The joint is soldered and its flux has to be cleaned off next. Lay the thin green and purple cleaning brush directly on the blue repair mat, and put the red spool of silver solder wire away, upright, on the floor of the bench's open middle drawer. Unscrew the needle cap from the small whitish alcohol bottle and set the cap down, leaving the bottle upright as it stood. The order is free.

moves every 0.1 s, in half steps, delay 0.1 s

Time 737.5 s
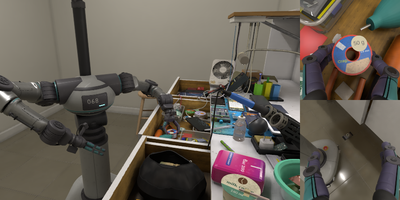C519 R450606421564562546565490425083t500450596i508549597m492549597e379545406 L528621477516577438403500474044t500531596i508476597m492474597e500585556

hold
L500500500
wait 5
Lt500491499i500506499m500507499
Lt500499500i500501500m500501500
Lt500501500i500499500m500499500
hold
Lt500501500i500499500m500499500
Li500499500m500499500
Lt500504500i500495500m500495500
Lt500507500i500490500m500491500
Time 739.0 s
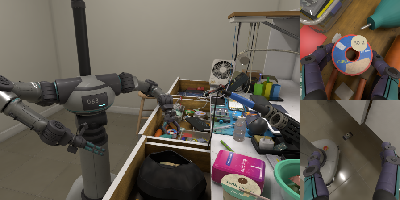C519 R450606421564562546565490425083t500450596i508549597m492549597e379545406 L528621477516577438403500474049t500533596i508473597m492472597e500585556

Lt500507500i500489500m500490500
Lt500504500
Lt500501500
Lt500499500
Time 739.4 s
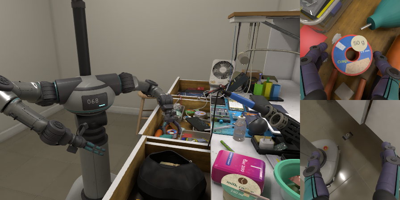C519 R450606421564562546565490425083t500450596i508549597m492549597e379545406 L528621477516577438403500474066t500539596i508462597m492462597e500585556

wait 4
L493476518t500497500i500503500m500503500
L492450528t500493500i500506500m500507500
L499434504495494497500t500490500i500510500m500510500
L510426469490486492500t500490500i500511500m500511500
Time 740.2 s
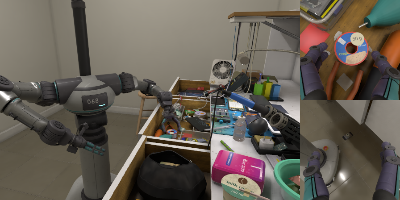C519 R450606421564562546565489425083t500450596i508549597m492549597e379545406 L527616481516577438403500474060t500536596i508465597m492464597e497584558

L515424446490484490500i500512500m500512500
L517426435488484490500t500495500i500512500m500512500
L524432430486484491500t500496500i500512500m500512500
L530438426486488491500t500494500i500505500m500505500
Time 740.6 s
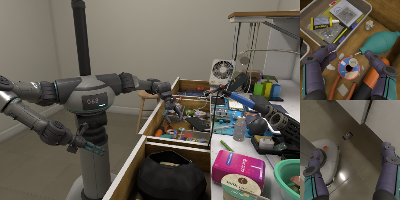C519 R450606421564562546565490425083t500450596i508549597m492549597e379545406 L530600471528570435407503464038t500527596i508478597m492478597e507582552

L539450422486494491500t500492500i500505500m500505500
L545460421486500493500t500495500
L551470420486504493500t500494500i500502500m500502500
L557480421486508493500t500497499i500503499m500502499
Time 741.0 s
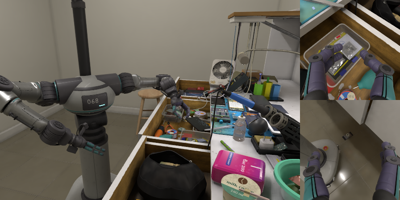C519 R450606421564562546565490425083t500450596i508549597m492549597e379545406 L538588454536561429409505459023t500519596i508485597m492485597e521571539

L561484420486510493500t500492497i500506498m500506498
L559486420486512493500t500499500i500501500m500501500
L554490417486512493500t500500501i500498501m500498501
L550494414488510492500m500497501
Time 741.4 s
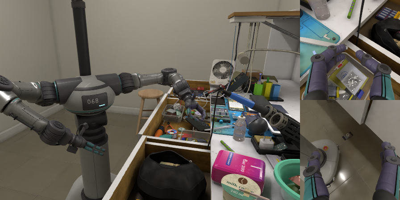C519 R450606421564562546565489425083t500450596i508549597m492549597e379545406 L551584435533552421407506465013t500513595i508489596m492489596e527561524

L543500409493508493500
L538504408494508493500i500499500
L533504412496508489500
L526506417499508486500
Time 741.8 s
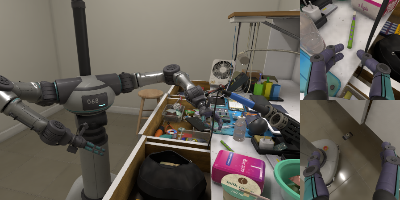C519 R450606421564562546565489425083t500450596i508549597m492549597e379545406 L560584415529545416405509472018t500515596i508486597m492486597e528555503

L516506438503508483500
L508504458504508481500
L504502471505508483500
L502502479505506487500
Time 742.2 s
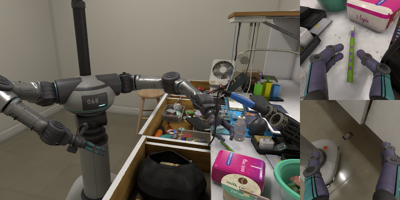C519 R450606421564562546565490425083t500450596i508549597m492549597e379545406 L564586401529542414405521478018t500515596i508486597m492486597e526561487

L500502490
hold
hold
L504512489500502498500
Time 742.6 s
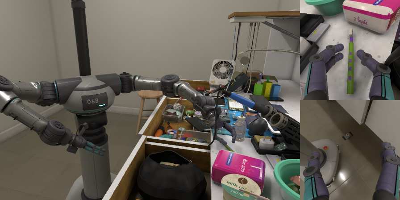C519 R450606421564562546565490425083t500450596i508549597m492549597e379545406 L564586398529543414405527481018t500515596i508486597m492486597e525563483

L508524480499502496500
L505530485
L501524496
L500514500
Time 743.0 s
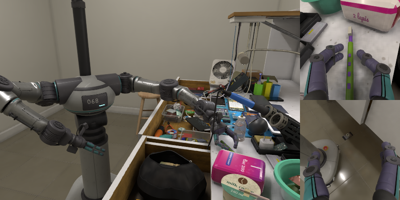C519 R450606420564562546565490425083t500450596i508549597m492549597e379545406 L565591395529542414406528482018t500515596i508486597m492486597e522568479

hold
hold
L502504500505502495500t500498500i500502500m500502500
L502506500506506491500t500495500i500505500m500505500
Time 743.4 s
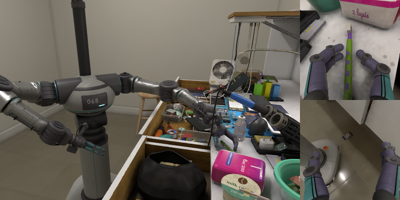C519 R450606421564562546565489425083t500450596i508549597m492549597e379545406 L565592395529541414406528482018t500515596i508486597m492486597e522568479

L502506500507506486500i500505500
L502506502505506487500t500496500i500505500m500505500
L500504502504504491500t500496501i500506500m500505500
Lt500496501i500506500m500505500
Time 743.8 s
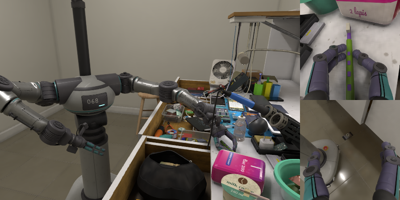C519 R450606421564562546565489425083t500450596i508549597m492549597e379545406 L565592395529542414408537487007t500509595i508490597m492490597e522569478

L502504502t500502501i500506500m500500499
Lt500499499i500502499m500504498
Lt500495497i500503498m500507497
Lt500495498
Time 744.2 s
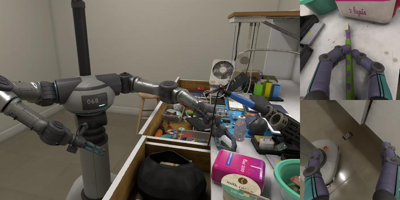C519 R450606421564562546565489425083t500450596i508549597m492549597e379545406 L565592395529542414408538488003t500507596i508496597m492490597e522569478

Lt500496499i500501499
hold
Lt500497499
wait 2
L500500500
L500498500
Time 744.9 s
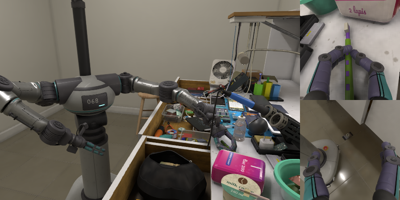C519 R450606421564562546565489425083t500450596i508549597m492549597e379545406 L565592395529543414408538488001t500506595i508498595m492490597e522569478

L500496500
L500492502t500498499
L500490502
L500490500t500497499m500506498
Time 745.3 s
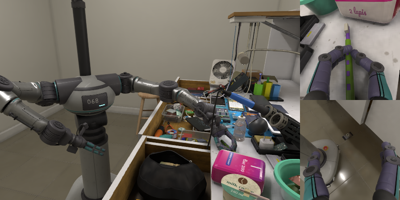C519 R450606421564562546565490425083t500450596i508549597m492549597e379545406 L565592395529543414408538488001t500506596i508498595m492490597e522568478

L500488500
L500488500
hold
hold
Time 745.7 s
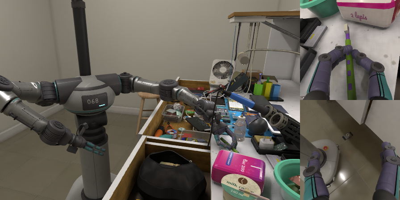C519 R450606421564562546565490425083t500450596i508549597m492549597e379545406 L565589395529543414408538488001t500507596i508498595m492491597e522567478

hold
L495486527
L491474557500498500500
L485480577500494500500
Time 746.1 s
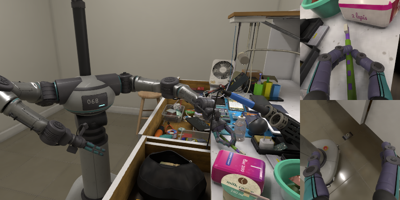C519 R450606420564562546565490425083t500450596i508549597m492549597e379545406 L565587399530543415409539488001t500507596i508498595m492491597e524565482

L477492586500492500500
L472500583501488504500
L472500571501482504500
L477498556500476500500
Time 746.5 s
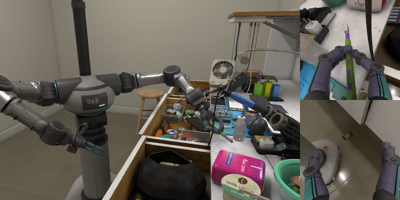C519 R450606421564562546565490425083t500450596i508549597m492549597e379545406 L560585417536544417409538481001t500507596i508498595m492491597e529556502

L481498539500470498500
L484496524500466498500
L486498519500464500500
L486500519500464500500
